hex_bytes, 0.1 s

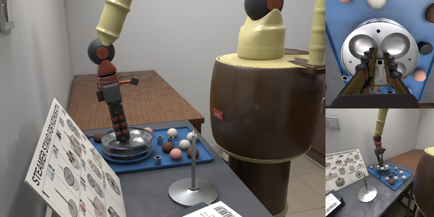R -145 407 987, 16 99 4, -23 0 97, 16. Camera 490, -1 31 95, 100 2 0

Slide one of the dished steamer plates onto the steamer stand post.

7AB7B0727800800800FF4
